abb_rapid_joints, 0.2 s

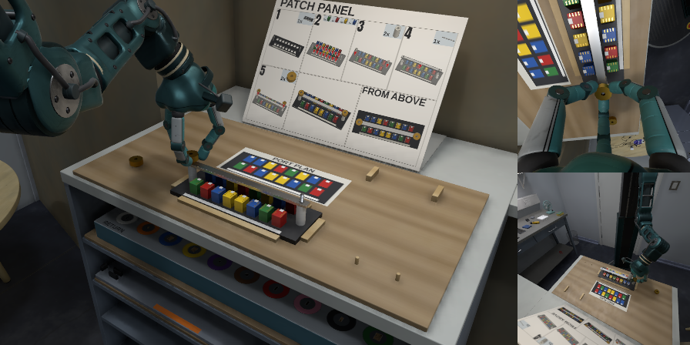R joints 4 22 77 -35 -81 -117, 530 -95 74, -1 0 -100, -40 92 1, 20, tips 0 -19 152, 15 9 150, -16 9 152. Torso joints 827. Base. Camera -178 -289 464, 86 9 -51, 10 -99 0
MoveAbsJ [4.2,22.0,77.1,-35.1,-80.5,-117.5], vmax, fine, tool0;
g_MoveTo 20.1;
Set_thumb [0.0,-18.7,152.1];
Set_index [15.4,8.9,150.5];
Set_middle [-16.1,9.3,151.6];
Set_torso [827.4];
Set_base [0.0,0.0,0.0];

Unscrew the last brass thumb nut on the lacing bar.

MoveAbsJ [7.3,17.0,85.0,-21.3,-67.9,-146.3], vmax, fine, tool0;
g_MoveTo 5.3;
Set_thumb [0.0,-4.4,145.4];
Set_index [2.4,0.9,143.5];
Set_middle [0.4,-0.2,142.2];
Set_base [-0.1,0.0,0.0];
